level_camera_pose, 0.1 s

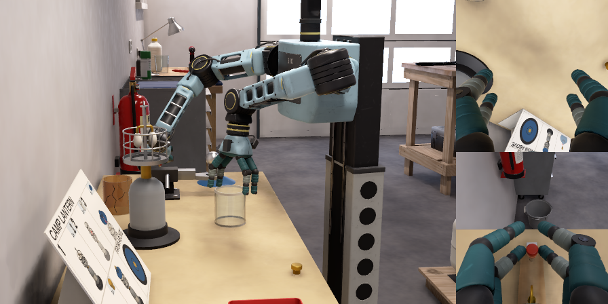R -255 529 2271, -8 50 86, 100 -1 9, 15, tips 18 -16 131, 19 15 131, -19 16 131, -19 -16 131. L 10 447 1584, -10 99 -14, 79 0 -61, 99, tips 19 58 131, 19 -57 131, -19 -57 132, -19 57 131. Base. Camera 614, 0 22 98, 100 0 0
R436632818492550586600499509015t500500500i500500500m500500500r500500500 L503612646490599486579500439099t500500500i500500500m500500500r500500500 B500500500

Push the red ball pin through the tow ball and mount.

R436632818492550586600499509006t500506500i500495500m500495500r500504500 L503612646490599487579500439099t500499500i500501500
